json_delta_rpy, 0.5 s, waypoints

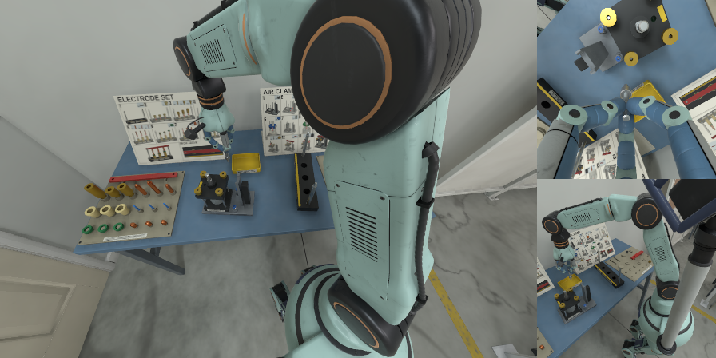R 471 139 1119, 0 0 -100, 100 6 0, 2, tips 0 -9 146, 8 4 146, -8 4 146. Base. Head -24 54. Camera 39 180 1520, 53 -24 -81, -41 -91 0

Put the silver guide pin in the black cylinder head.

{"arm": {"position": {"x": 9.0, "y": 85.3, "z": -1.5}, "rotation": {"roll": 0.4, "pitch": -0.2, "yaw": 0.0}, "grip": 0.00, "thumb": {"thumb_x": 0.0, "thumb_y": 11.5, "thumb_z": -6.4}, "index": {"index_x": -15.8, "index_y": -9.0, "index_z": -10.6}, "middle": {"middle_x": 16.1, "middle_y": -9.0, "middle_z": -10.7}}, "base": {"forward": 0.1, "left": -0.1, "turn_left": 0.0}}
